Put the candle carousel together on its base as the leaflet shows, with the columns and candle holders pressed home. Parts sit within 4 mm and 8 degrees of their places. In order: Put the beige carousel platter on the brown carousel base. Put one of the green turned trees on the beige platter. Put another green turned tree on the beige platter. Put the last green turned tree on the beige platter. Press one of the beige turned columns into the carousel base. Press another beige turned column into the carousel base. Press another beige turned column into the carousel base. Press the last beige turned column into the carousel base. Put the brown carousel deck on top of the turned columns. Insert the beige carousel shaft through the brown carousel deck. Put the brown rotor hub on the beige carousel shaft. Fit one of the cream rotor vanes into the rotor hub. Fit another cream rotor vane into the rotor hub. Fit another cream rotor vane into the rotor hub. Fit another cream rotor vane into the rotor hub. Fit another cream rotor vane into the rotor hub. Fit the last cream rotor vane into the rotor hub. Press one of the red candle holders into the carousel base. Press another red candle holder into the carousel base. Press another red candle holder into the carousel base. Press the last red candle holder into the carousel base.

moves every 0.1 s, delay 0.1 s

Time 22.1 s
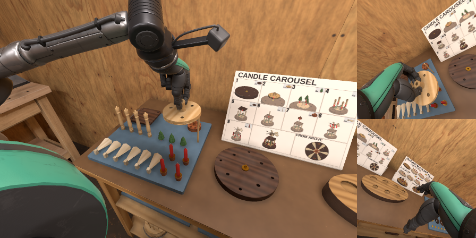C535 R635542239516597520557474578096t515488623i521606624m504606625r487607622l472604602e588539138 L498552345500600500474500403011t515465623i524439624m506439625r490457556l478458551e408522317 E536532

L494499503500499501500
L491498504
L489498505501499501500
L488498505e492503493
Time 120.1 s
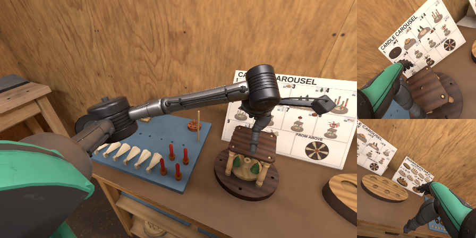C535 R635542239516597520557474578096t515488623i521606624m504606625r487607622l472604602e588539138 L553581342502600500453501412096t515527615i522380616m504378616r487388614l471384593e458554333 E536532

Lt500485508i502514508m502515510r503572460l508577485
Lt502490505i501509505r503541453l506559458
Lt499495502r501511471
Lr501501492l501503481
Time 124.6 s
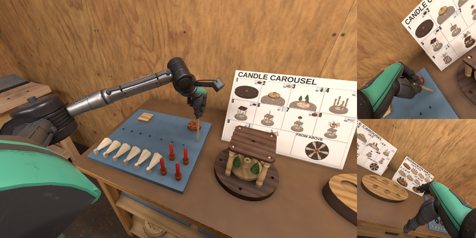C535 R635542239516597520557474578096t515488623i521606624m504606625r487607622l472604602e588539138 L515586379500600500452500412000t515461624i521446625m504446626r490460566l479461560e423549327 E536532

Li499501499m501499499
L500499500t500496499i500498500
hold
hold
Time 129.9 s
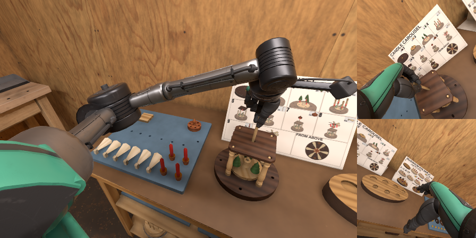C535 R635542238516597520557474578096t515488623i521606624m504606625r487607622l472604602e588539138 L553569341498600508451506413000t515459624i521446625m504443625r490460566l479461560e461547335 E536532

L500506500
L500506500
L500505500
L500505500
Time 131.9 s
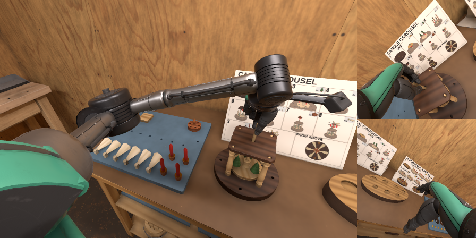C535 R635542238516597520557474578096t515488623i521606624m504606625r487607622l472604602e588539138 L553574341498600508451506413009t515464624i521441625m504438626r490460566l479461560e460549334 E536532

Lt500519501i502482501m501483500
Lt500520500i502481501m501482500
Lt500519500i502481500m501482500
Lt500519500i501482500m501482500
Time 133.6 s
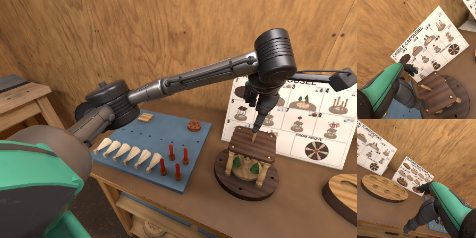C535 R635542239515597520557474578096t515488623i521606624m504606625r487607622l472604602e588539139 L550564345498600508451506413078t515500625i524406626m506406625r490460566l479461560e457545335 E536532

L473513542
L470520546499499500500e464504497
L469524546498499500500
L470527545498500499500
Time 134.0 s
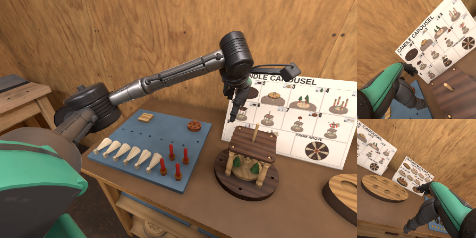C535 R635542238516597520557474578096t515488623i521606624m504606625r487607622l472604602e588539138 L538571364498600506452504413078t515500625i524406626m506406625r490460566l479461560e443546334 E536532

L471530544499500499500
L472531543499500499500
L473533542499500499500
L473536541499500499500
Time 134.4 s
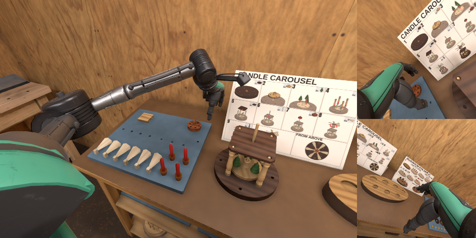C535 R635542239516597521557474578096t515488623i521606624m504606625r487607622l472604602e588539138 L526584383499600503451502413078t515500625i524406626m506406625r490460566l479461560e434550331 E536532

L474538540499500500500
L478539535499500500500e498506498
L482538528499499499500e501506499
L487533519
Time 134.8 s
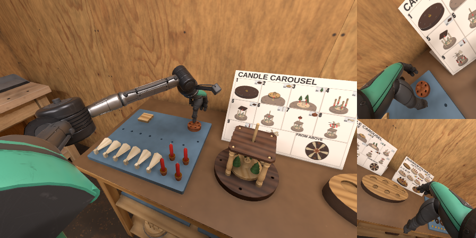C535 R635542238516597520557474578096t515488623i521606624m504606625r487607622l472604602e588539138 L515600399499600501452500413078t515500625i524406626m506406625r490460566l479461560e432553330 E536532

L493526510
L498517504
hold
L500501500
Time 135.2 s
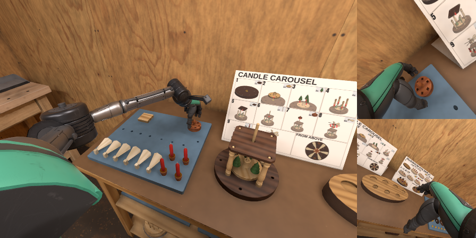C535 R635542239516597520557474578096t515488623i521606624m504606625r487607622l472604602e588539138 L512610403500600500452500412078t515500625i524406626m506406625r490460566l479461560e433555330 E536532

hold
hold
L502508501
L503515501
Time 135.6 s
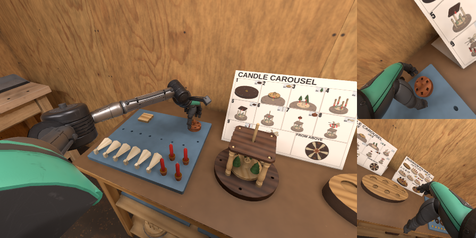C535 R635542239516597520557474578096t515488623i521606624m504606625r487607622l472604602e588539139 L513612403500600501452500412078t515500625i524406626m506406625r490460566l479461560e434556330 E536532

L502515501499501500500
L501511500
L500506500500500500500
hold
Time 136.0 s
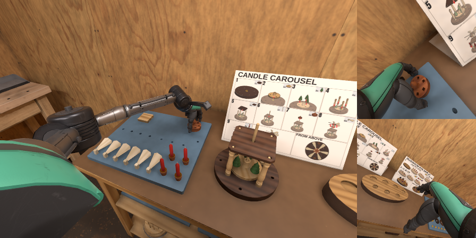C535 R635542239516597520557474578096t515488623i521606624m504606625r487607622l472604602e588539138 L513617404500600500452500412078t515500625i524406626m506406625r490460566l479461560e435558329 E536532

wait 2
L500501500t500495500i500504500m500505500
Lt500490500i500509500m500511500
Lt500489500i500510500m500511500
Lt500498500i500499500m500501500
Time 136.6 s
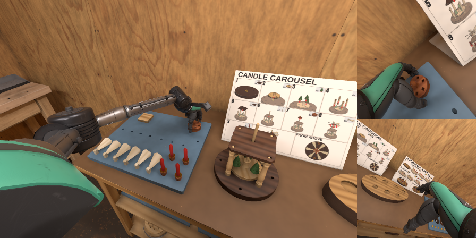C535 R635542239516597520557474578096t515488623i521606624m504606625r487607622l472604602e588539138 L513617404500600500452500412066t515494625i524412626m506413626r490460566l479461560e435558329 E536532

Lt500493500i500502500m500502500r500500498l500500499
Lt500487499i499505500m500506499r500500497l500500497
Lt501483498i499509499m500509498l501500497
Lr500500497
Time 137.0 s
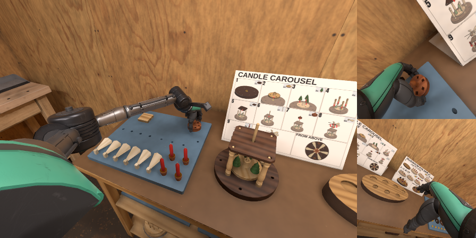C535 R635542239516597520557474578096t515488623i521606624m504606625r487607622l472604602e588539138 L513617404500600500452500412059t515489625i524415626m506415626r490460564l479461558e435558329 E536532

Lt501483498i500509499m500511498r500500497l501499497
hold
Lt500484498i500508500m500510499r500500497
Lt500485499i499507500m500509499r500499497l500500498
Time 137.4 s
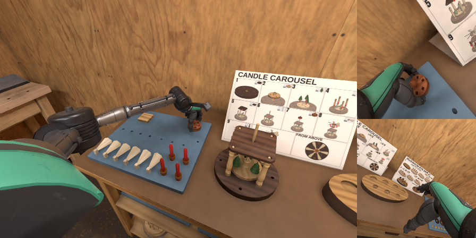C535 R635542239516597520557474578096t515488623i521606624m504606625r487607622l472604602e588539138 L513617404500600500452500412058t515489624i524416625m507416625r490460561l479460555e435558329 E536532

L500498500t500487499i499506500m500508499l500500498
L500490499i499505500r500499497l500500498
L501480498t501488499m500507499l500499498
L504472493r500499498
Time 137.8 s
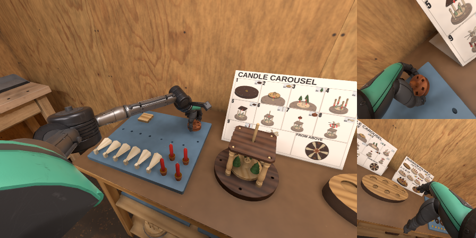C535 R635542239516597520557474578096t515488623i521606624m504606625r487607622l472604602e588539138 L513614403500600500452500412058t515489624i524416625m507416625r490459558l479460552e434557329 E536532

L508466487500499500500
L515461477500498500500t500487499r500499499l500499499
L520457469500498500500e499487503
L523456464500498500500e503487504
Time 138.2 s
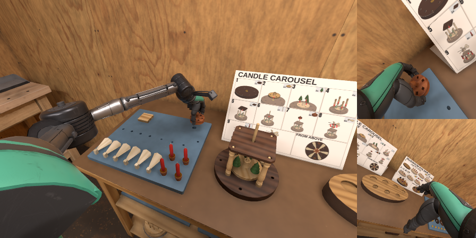C535 R635542239516597520557474578096t515488623i521606624m504606625r487607622l472604602e588539138 L518599396500600500453500412058t515489624i524416625m507416625r490458556l478459551e433552330 E536532

L525457461499498500500r500499499e509489505
L527459459499497500500
L528460459500497501500
L528461458500497501500
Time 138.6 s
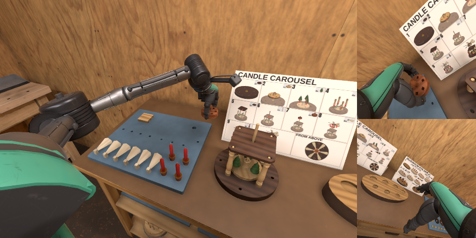C535 R635542239516597520557474578096t515488623i521606624m504606625r487607622l472604602e588539138 L529581379500600501457501410058t515489624i524416625m507416625r490457556l478458551e438548333 E536532

L529463456499497500500
L530466454499498500500
L530469454499498500500e536487505
L529476456
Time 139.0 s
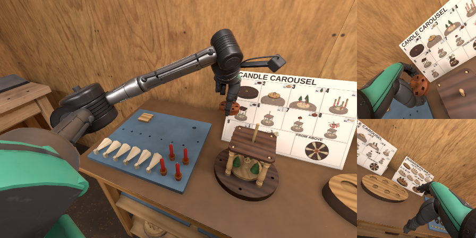C535 R635542239516597520557474578096t515488623i521606624m504606625r487607622l472604602e588539138 L541565360500600501461501408058t515489624i524416625m507416625r490457555l478458551e452544335 E536532

L526483460499499501500
L520491470
L513498479500499500500
L506500489
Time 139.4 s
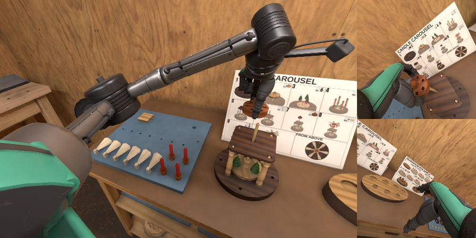C535 R635542238516597520557474578096t515488623i521606624m504606625r487607622l472604602e588539139 L551559345500600500462500407058t515489624i524416625m507416625r490457555l478458550e463542335 E536532

hold
L500500500
hold
L500501500
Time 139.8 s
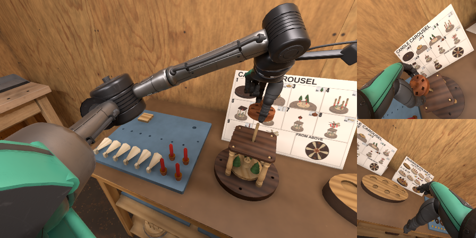C535 R635542238516597520557474578096t515488623i521606624m504606625r487607622l472604602e588539138 L552559343500600500463500407058t515489624i524416625m507416625r490457555l478458550e464542335 E536532

L501505499
L501509499
L501511499
L500510500
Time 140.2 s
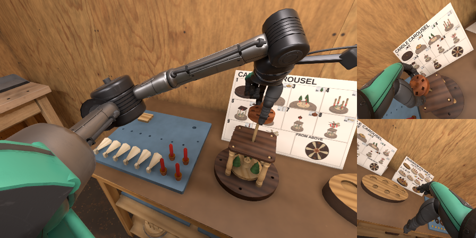C535 R635542238516597520557474578096t515488623i521606624m504606625r487607622l472604602e588539138 L552562343500600500463500407058t515489624i524416625m507416625r490457555l478458550e464544335 E536532

L500510500
L500509500
L499505500
hold
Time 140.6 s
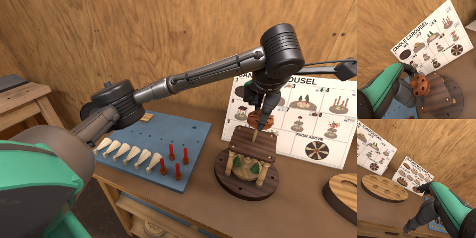C535 R635542238516597520557474578096t515488623i521606624m504606625r487607622l472604602e588539138 L552566343500600500462500407058t515489624i524416625m507416625r490457555l478458550e463545335 E536532

hold
L500500500
Lt500490499i500504500m500506499
Lt500497500i500501500m500502500
Lt500501500i500499500m500499500
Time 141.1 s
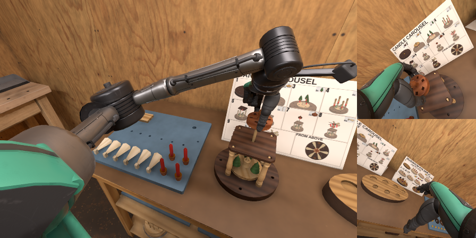C535 R635542238516597520557474578096t515488623i521606624m504606625r487607622l472604602e588539138 L552566343500600500463500407061t515491624i524415625m507415625r490457555l478458550e463545335 E536532

Lt500501500i500498500
Lt500502500i500498500m500498500
Lt500502500i500497500m500497500
Lt500506500i500494500m500494500r500501502l500501501
Lt500508500i500493500m500493500r500503503l501503503
Lr500502506l500501504
Lr500501504l500501503
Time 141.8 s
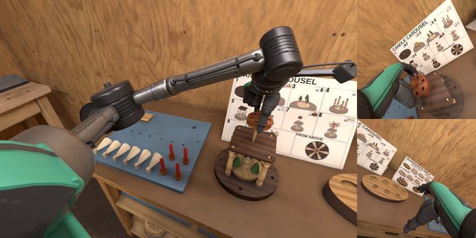C535 R635542238516597520557474578096t515488623i521606624m504606625r487607622l472604602e588539138 L552566343500600500463500407074t515498624i524408626m507408625r490459558l478460552e463545335 E536532

L500499500r500500503l501500506
L500498500r500499504
L500495500
L500489500r500499503l500500502
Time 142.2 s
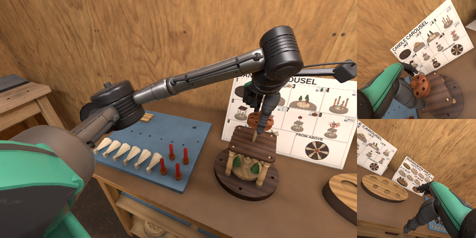C535 R635542238516597520557474578096t515488623i521606624m504606625r487607622l472604602e588539138 L552566343500600500463500407078t515500624i524407626m507407625r490459563l479461558e463545335 E536532

L500483500r500500502e502489501
L500475499
L500470499
L500473499e504482500
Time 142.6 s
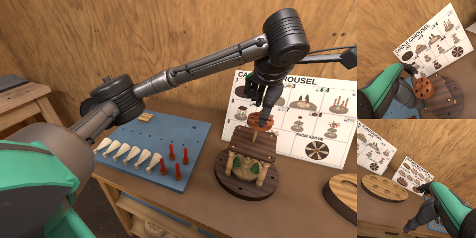C535 R635542238516597520557474578096t515488623i521606624m504606625r487607622l472604602e588539138 L552557343500600500463500407078t515500624i524407626m507407625r490459566l479461560e465540335 E536532

L499480500e501480500
L499489500e499487500
L500496500
hold
